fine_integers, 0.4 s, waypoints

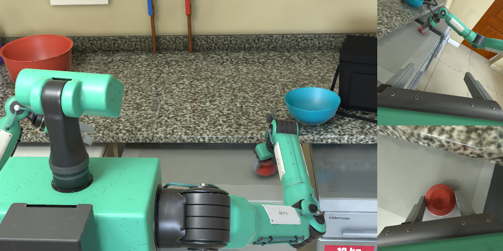R 799 -393 34, 48 24 -85, 47 -88 1, 62. L 567 109 273, 10 -88 -46, -94 -23 24, 110. Camera -921 -344 1119, 87 10 -48, 9 -100 -5
79876,-39321,3431,-28230,-7046,-8181,6174,56734,10872,27286,17922,-12042,8516,11000

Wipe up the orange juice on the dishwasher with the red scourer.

80032,-39950,3072,-28261,-7035,-8191,5188,56727,10882,27289,17913,-12047,8528,11000
